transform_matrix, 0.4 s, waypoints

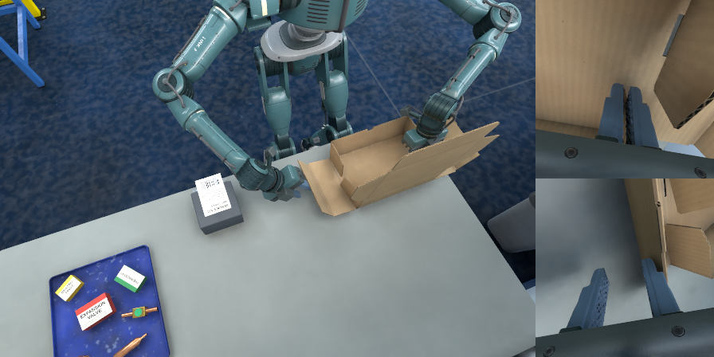R 496 -228 54, 13 66 -74, 0 75 66, 35. L 499 149 30, 17 1 -99, -2 100 1, 5. Base. Camera 781 -430 876, -39 13 -91, 33 94 -1
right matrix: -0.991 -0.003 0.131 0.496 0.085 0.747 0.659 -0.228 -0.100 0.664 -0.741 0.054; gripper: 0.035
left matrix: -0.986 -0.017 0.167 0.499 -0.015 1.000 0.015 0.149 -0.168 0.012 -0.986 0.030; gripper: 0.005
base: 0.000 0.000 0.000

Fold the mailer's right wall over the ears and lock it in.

right matrix: -0.986 -0.004 0.166 0.496 0.114 0.708 0.697 -0.177 -0.120 0.706 -0.698 0.074; gripper: 0.072
left matrix: -0.986 -0.004 0.164 0.499 -0.004 1.000 0.000 0.147 -0.164 -0.001 -0.986 0.028; gripper: 0.000
